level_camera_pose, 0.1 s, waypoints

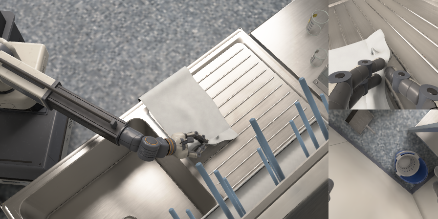R -846 1395 255, 0 100 0, 100 0 -9, 126, tips 0 -75 146, 12 74 147, -12 74 147. L 137 1464 527, 79 55 27, 20 19 -96, 0, tips 0 10 147, 12 -5 148, -12 -9 147. Camera 2418, 0 91 41, 100 0 0
R289849314500600500600500491126t500500500i500500500m500500500 L534866382579555527520519404000t500500500i500500500m500500500

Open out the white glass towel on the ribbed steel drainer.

L534866382578556527520519404000t500490496i500509496m500506498
